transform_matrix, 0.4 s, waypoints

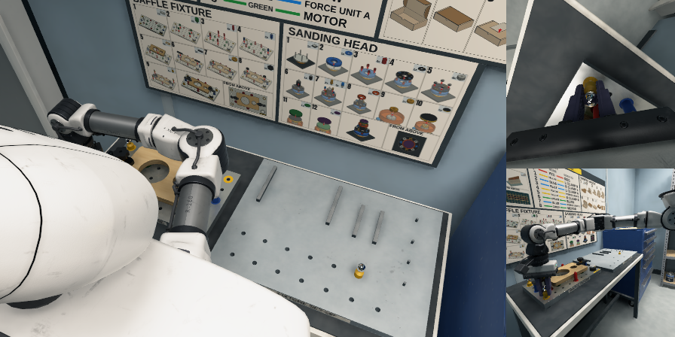R 593 470 50, 0 0 -100, 70 71 0, 19. Base. Camera 97 -208 887, 62 27 -74, 39 -92 0
matrix: -0.710 0.705 0.000 0.593 0.705 0.710 0.002 0.470 0.002 0.001 -1.000 0.050; gripper: 0.019
base: 0.000 0.000 0.000

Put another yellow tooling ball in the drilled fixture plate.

matrix: -0.710 0.705 0.000 0.593 0.705 0.710 0.001 0.470 0.001 0.001 -1.000 0.039; gripper: 0.008
